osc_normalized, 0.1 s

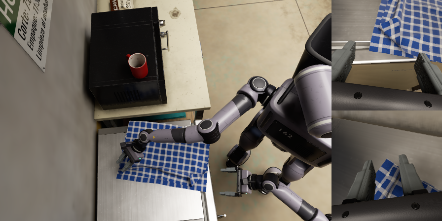R 670 -549 941, 79 -17 -59, -26 -96 -7, 39. L 430 -127 959, 45 -71 -54, -84 -54 0, 94. Camera 716 -136 2242, -28 -30 -91, -64 76 -6

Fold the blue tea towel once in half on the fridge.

[0.025, -0.009, -0.071, -0.035, -0.002, 0.091, 1.00, 0.000, 0.000, 0.000, 0.000, 0.000, 0.000, -1.00]
